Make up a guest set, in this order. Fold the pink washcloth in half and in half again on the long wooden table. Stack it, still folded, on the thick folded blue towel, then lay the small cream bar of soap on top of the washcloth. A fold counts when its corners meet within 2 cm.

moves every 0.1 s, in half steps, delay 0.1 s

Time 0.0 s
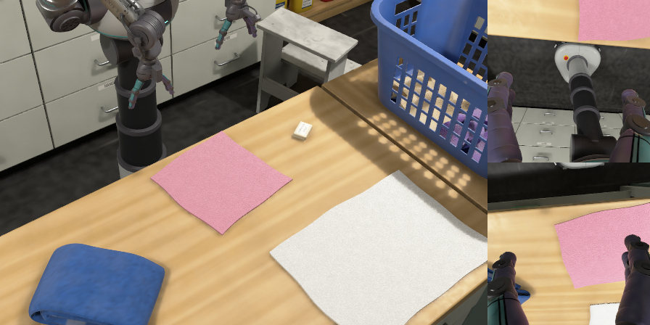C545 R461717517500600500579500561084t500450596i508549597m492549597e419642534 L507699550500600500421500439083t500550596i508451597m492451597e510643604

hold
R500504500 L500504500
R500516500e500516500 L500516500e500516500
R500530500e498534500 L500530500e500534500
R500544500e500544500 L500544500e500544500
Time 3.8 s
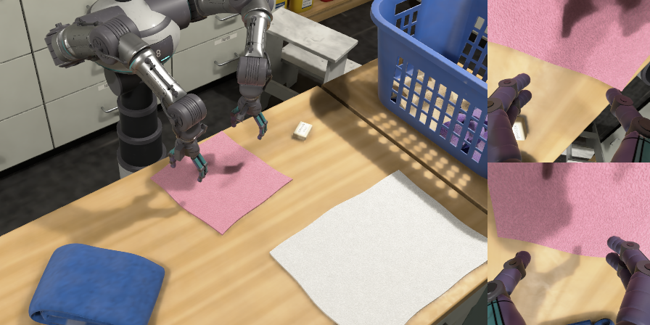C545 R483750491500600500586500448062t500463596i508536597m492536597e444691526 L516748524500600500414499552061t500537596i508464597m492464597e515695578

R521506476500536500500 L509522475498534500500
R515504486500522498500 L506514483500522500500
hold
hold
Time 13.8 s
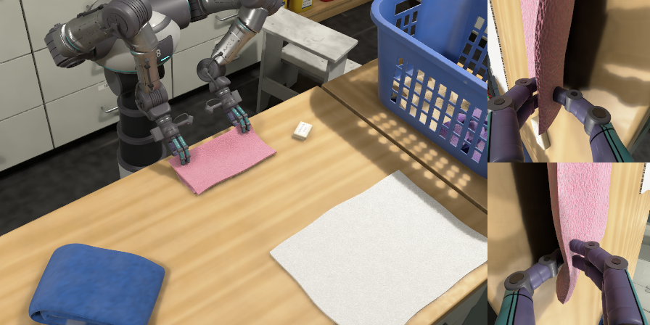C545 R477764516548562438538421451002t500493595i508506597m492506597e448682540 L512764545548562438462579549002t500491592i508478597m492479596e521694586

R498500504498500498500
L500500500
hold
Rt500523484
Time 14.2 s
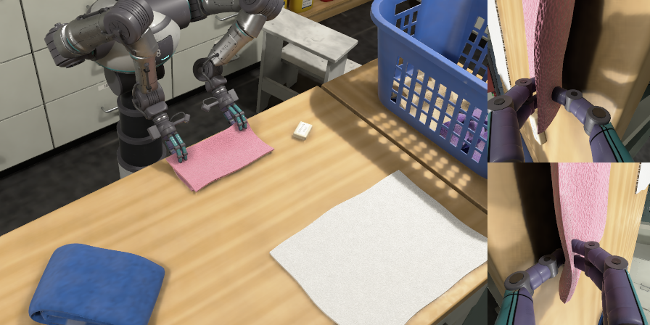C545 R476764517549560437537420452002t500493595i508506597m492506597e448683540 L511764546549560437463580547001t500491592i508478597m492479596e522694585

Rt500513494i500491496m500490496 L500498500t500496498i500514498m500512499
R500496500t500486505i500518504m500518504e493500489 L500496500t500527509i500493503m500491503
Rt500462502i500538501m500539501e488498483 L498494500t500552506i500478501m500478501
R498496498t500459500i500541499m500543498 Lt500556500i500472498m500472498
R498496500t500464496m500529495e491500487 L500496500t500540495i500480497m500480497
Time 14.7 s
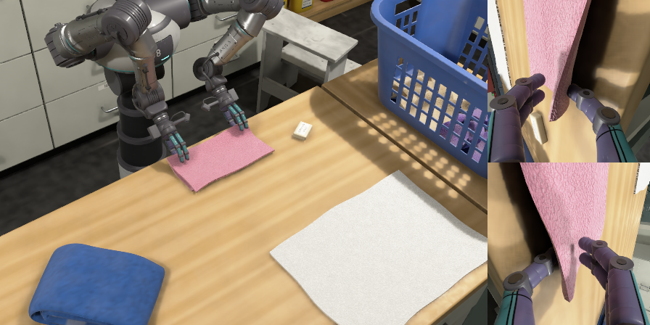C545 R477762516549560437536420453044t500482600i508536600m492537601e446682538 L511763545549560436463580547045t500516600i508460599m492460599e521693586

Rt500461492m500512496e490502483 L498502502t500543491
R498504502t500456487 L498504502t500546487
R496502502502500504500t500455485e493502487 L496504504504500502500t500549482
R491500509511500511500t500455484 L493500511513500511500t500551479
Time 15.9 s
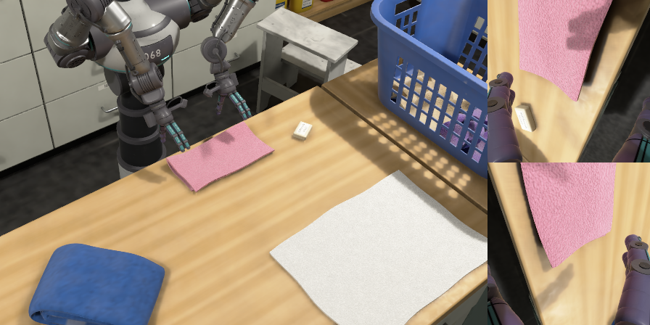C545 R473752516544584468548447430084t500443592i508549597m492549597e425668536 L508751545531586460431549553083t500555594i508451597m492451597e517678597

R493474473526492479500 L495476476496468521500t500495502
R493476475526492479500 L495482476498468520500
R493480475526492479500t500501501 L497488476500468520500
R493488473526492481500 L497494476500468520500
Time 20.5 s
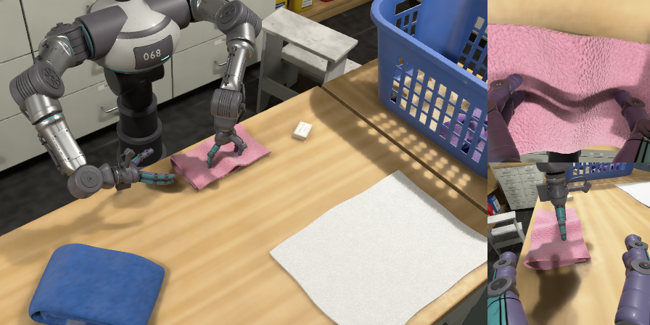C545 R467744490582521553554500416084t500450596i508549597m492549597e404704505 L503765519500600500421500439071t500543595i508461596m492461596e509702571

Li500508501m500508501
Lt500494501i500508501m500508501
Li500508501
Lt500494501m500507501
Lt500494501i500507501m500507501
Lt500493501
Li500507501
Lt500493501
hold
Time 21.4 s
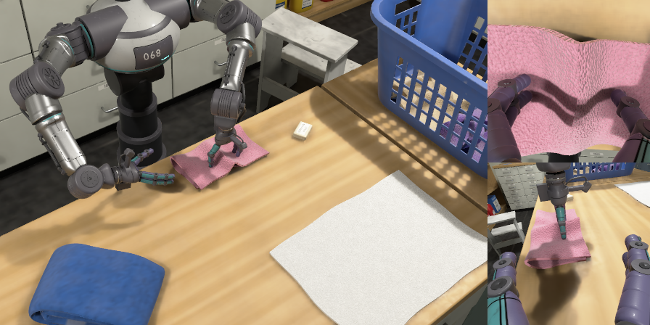C545 R467744490582521553554500416084t500450596i508549597m492549597e404704505 L503764519501600500421500439062t500539595i508466596m492466596e509702571

Lt500493501m500506500
Lm500501500
Li500501500
hold
Lt500494500
hold
Lt500494501
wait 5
Lt500498501
Lt500488500i500510501m500510501
Lt500477497i500519499m500519499
Lt500468493i500525497m500525497
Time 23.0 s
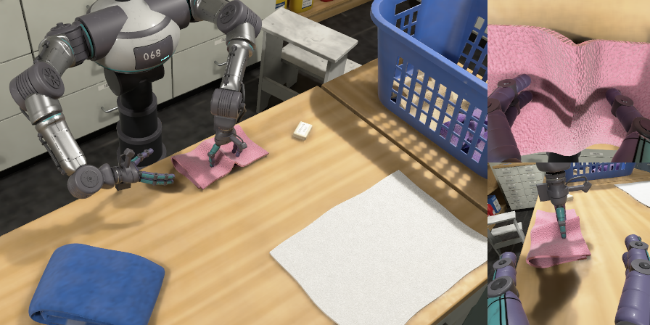C545 R467744490582521553554500416084t500450596i508549597m492549597e404704505 L503764519500600500421500439055t500534596i508467596m492467596e509702571

Lt500473492i500523496m500523496
Lt500476490i500523493m500524493
Lt500483492i500522493m500520493
Lt500485493i500518494m500516495
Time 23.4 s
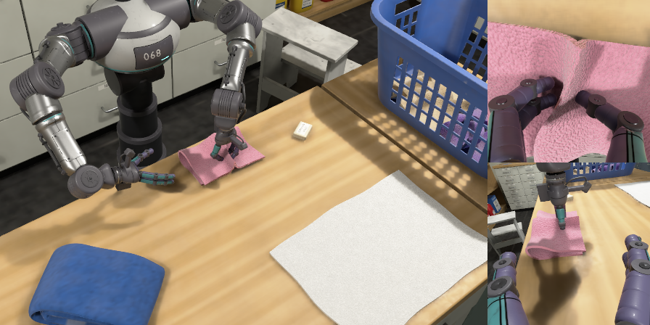C545 R467744490582521553554500416084t500450596i508549597m492549597e404704505 L503765519500600500421500439007t500508591i508489593m492489593e509702571

Lt500485492i500514495m500515495
Lt500484492i500514495
Lm500515494
R502500502 L500498500t500483491i500514494
R509502505 L500488500
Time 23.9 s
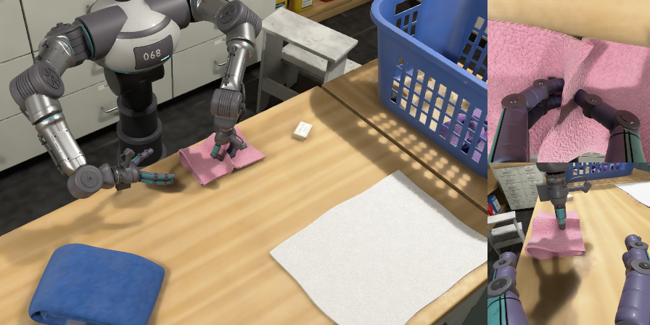C545 R467744490582521553554500416084t500450596i508549597m492549597e404704505 L503764519500600500421500439004t500508593i508493594m492492594e509701571

R511502507 L500478500t500482490i500514493m500515493
R511500507 L500470502t500481489i500515493m500515493
R511500507 L500464502m500516493
R513500509 L500458500
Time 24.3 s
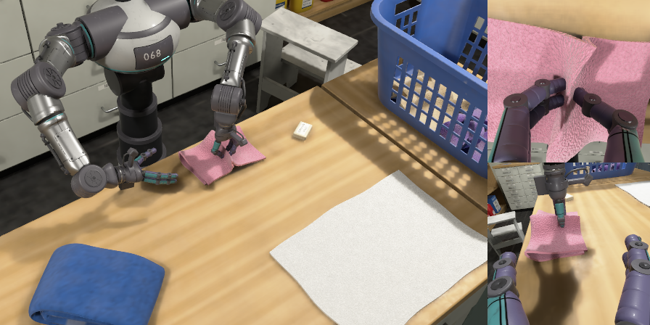C545 R469744491582521553554500416084t500450596i508549597m492549597e405704505 L503760519500600500421500439003t500508593i508493595m492493595e508698572

R513502509 L500446500t500481488i500516492m500516492
R513502509 L500436500500502500500
R511502509 L500428502500506500500t500480487e499478510
R511500509 L502422500500512500500e495478511
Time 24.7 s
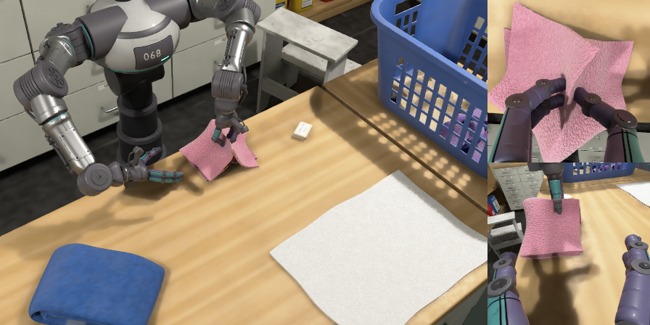C545 R472745493582521553554500416084t500450596i508549597m492549597e406704505 L503748519500600500420500440003t500508594i508494595m492493595e507693574

R513500509 L504432500500522500500
R513502509 L504452500500532500500
R513502509 L506472501500536500500
R513500509 L508482501500538500500
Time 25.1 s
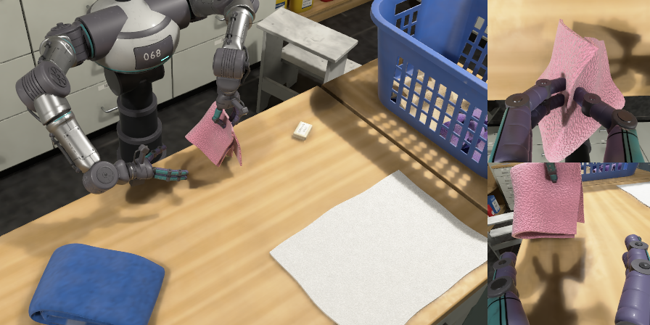C545 R474745495582521553554500416084t500450596i508549597m492549597e408704505 L504735519500600500411500455003t500508594i508494595m492494595e506690575

R513500509 L508488501500540500500
R513502511 L506492499500540500500
R513502511 L506494499500540500500
R513502509 L506494501500538500500
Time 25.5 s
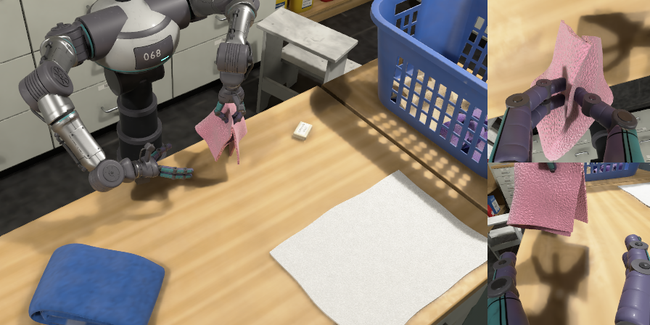C545 R477745497582521553554500416084t500450596i508549597m492549597e409704505 L505733519500600500401500486003t500508594i508494595m492494595e507691575

R515502508 L506494501500538500500
R515502510 L506496499500538500500
R515502510 L506496499500540500500
R513502511 L506496501500540500500
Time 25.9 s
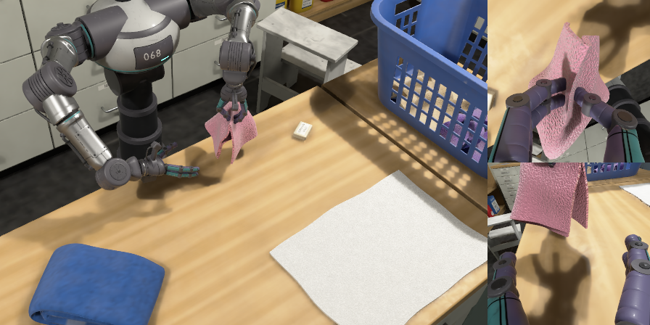C545 R480746499582521553554500416084t500450596i508549597m492549597e411704505 L507732519500600500401500511003t500508594i508494595m492494595e507691574

R515500510 L506496501500538500500e508510497
R515500510 L508496499500538500500
R515502510 L508498499500540500500
R515502510 L506498501500540500500m500516492
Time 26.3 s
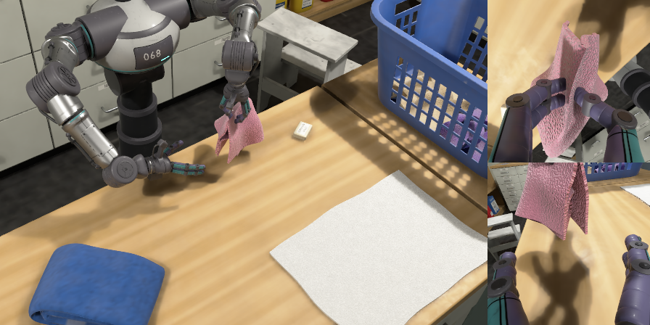C545 R483746501582521553554500416084t500450596i508549597m492549597e413704505 L508731519500600500408500539003t500508594i508494595m492494595e508693574

R515502510 L506498501500538500500
R515502510 L506498501500538500500
R515502512 L506498499500538500500
R517502512 L506498499500540500500
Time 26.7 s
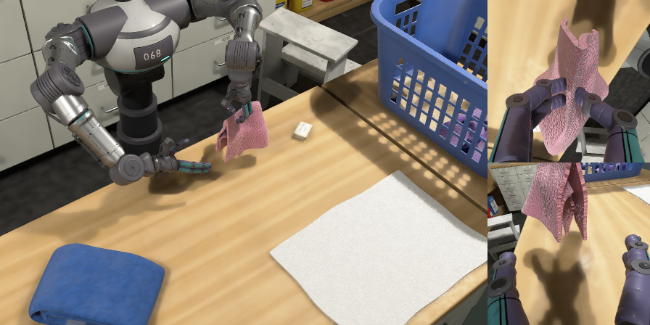C545 R487747503582521553554500416084t500450596i508549597m492549597e415705506 L510731519500600500425500566003t500508594i508494595m492494595e509693574

R517502512 L506500501502540500500
R517502510 L506500501500538500500
R513500509 L504498500500528500500
L502498500500514500500
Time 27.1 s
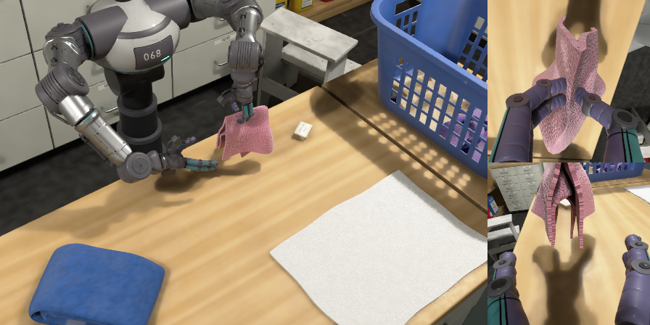C545 R490747505582521553554500416084t500450596i508549597m492549597e417705506 L511731519500600500443500582003t500508594i508494595m492494595e509694574

hold
hold
hold
hold
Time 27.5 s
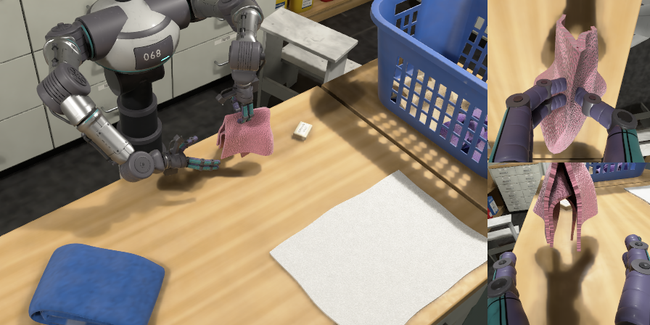C545 R491747506582521553554500416084t500450596i508549597m492549597e417705506 L511731519500600500446500584003t500508594i508494595m492494595e509694574

hold
hold
R500500500
hold
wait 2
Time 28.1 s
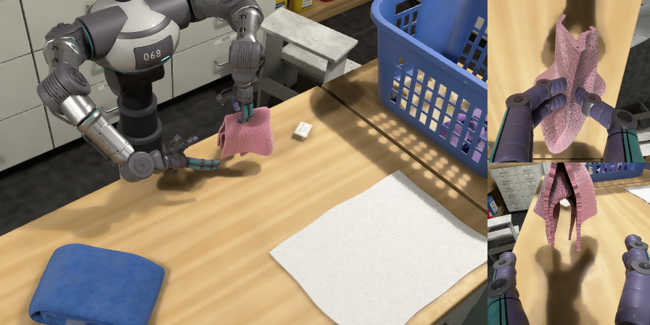C545 R491747506582521553554500416084t500450596i508549597m492549597e417705506 L511731519500600500446500584003t500508594i508494595m492494595e509694574

L507494505509500487500
L513490511516500476500
L516490514519500472500
L518490514519500470500m500516491
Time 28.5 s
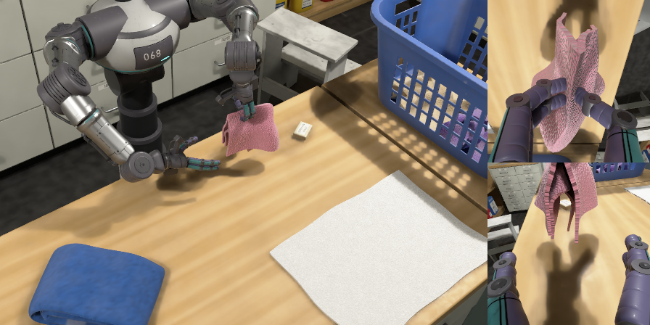C545 R491747506582521553554500416084t500450596i508549597m492549597e417705506 L514730520514599509446500584003t500508594i508494595m492494595e505693572

L518490514519500470500
L515490512519500470500
L515490512519500470500
L516490514519500470500
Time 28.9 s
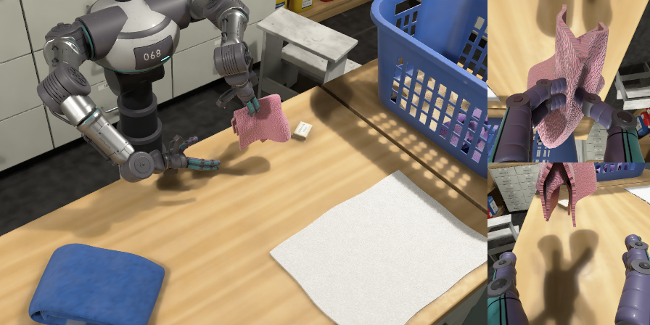C545 R491747506582521553554500416084t500450596i508549597m492549597e417705506 L518728523535591523446500584003t500508594i508494595m492494595e499694569

L516490514519500470500
L516490514519502470500
L516490514519502472500
L518490514519500472500e493510493
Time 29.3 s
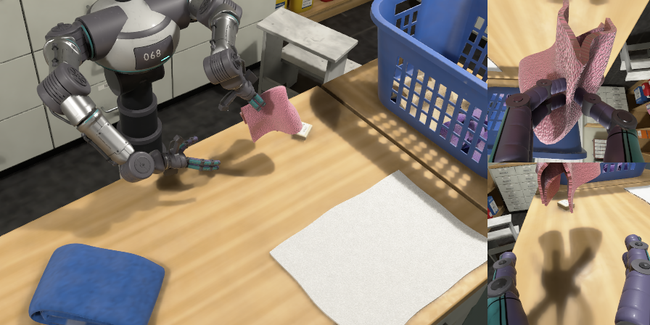C545 R491747506582521553554500416084t500450596i508549597m492549597e417705506 L521725527554577534446500584003t500508594i508494595m492494595e496694568

L517492512519500470500e495512492
L515492512517500472500
L509494509510500483500
hold
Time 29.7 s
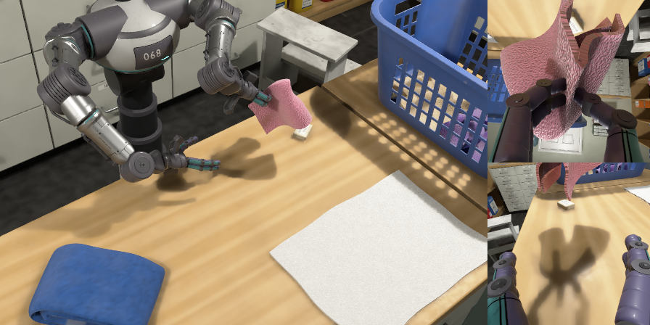C545 R491747506582521553554500416084t500450596i508549597m492549597e417705506 L525724529566562542446500584003t500508594i508494595m492494595e495696567

hold
hold
hold
hold
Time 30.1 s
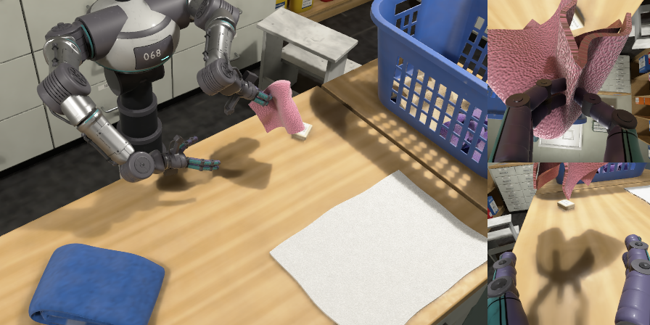C545 R491747506582521553554500416084t500450596i508549597m492549597e417705506 L525723529566562542446500584003t500508594i508494595m492494595e495696567

hold
hold
hold
hold
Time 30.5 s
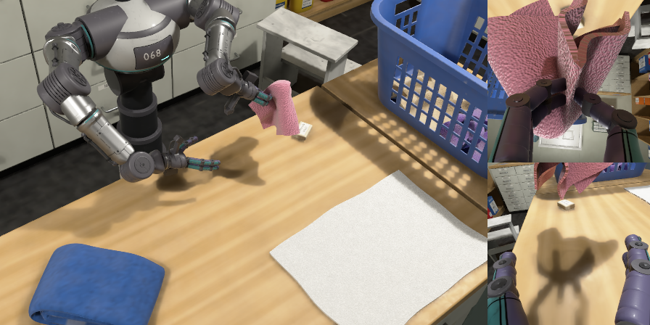C545 R491747506582521553554500416084t500450596i508549597m492549597e417705506 L525723529566562542446500584003t500508594i508494595m492494595e495696567

hold
hold
hold
hold
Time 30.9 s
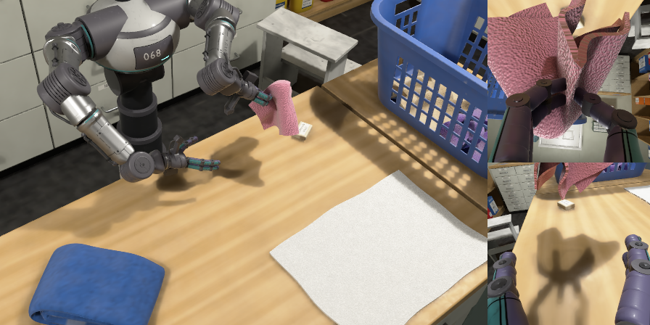C545 R491747506582521553554500416084t500450596i508549597m492549597e417705506 L525723529566562542446500584003t500508594i508494595m492494595e495696567

hold
hold
hold
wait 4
L496500498493500511500
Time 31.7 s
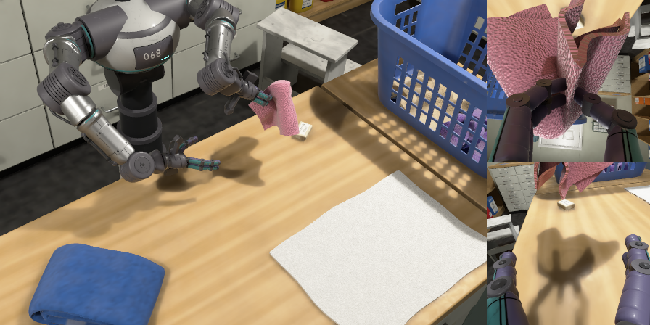C545 R491747506582521553554500416084t500450596i508549597m492549597e417705506 L525724529566563542446500584003t500508594i508494595m492494595e495696567

L491500495484500524500
L491500493481500530500
L491502493481500530500
L491502493481500530500
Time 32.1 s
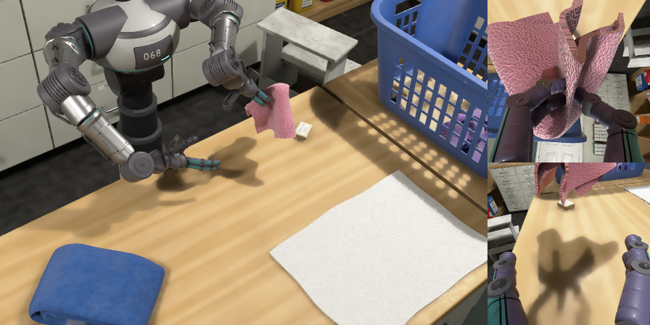C545 R491747506582521553554500416084t500450596i508549597m492549597e417705506 L523724527553578533446500584003t500508594i508494595m492494595e498693569

L491500495481500528500
L491500495481500528500
L491502493481500530500
L491502493481500530500
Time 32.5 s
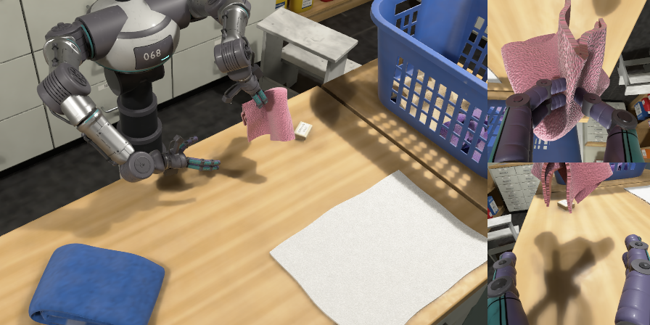C545 R491747506582521553554500416084t500450596i508549597m492549597e417705506 L520725525531593520446500584003t500508594i508494595m492494595e503691572

L491502495483500530500
L491502495481500530500
L491502493481500530500
L491502495481500530500e532506519
